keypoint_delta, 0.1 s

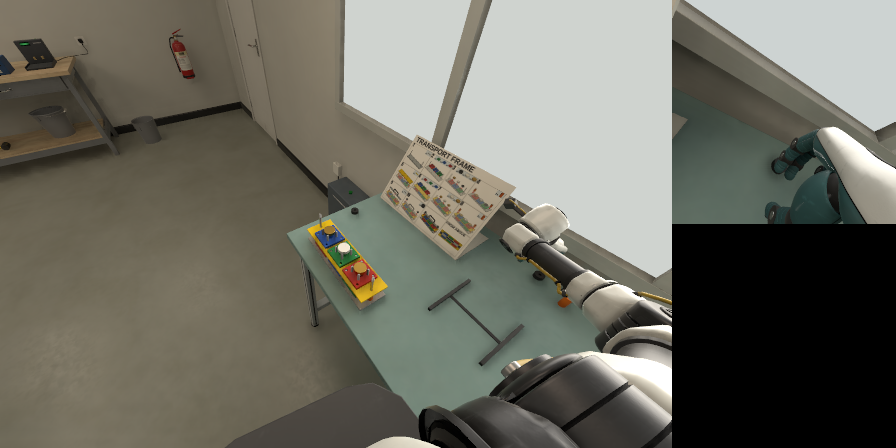R 581 618 475, 0 100 0, 94 0 35, 32, tips 15 23 124, 23 71 126, 6 70 125, -10 40 66, -21 39 59. Base. Head -22 45. Camera 1558, 0 71 71, 100 0 0

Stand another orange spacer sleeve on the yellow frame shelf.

R551515464495499501504500501t500500500i500500500m500500500r500500500l500500500 B500500500
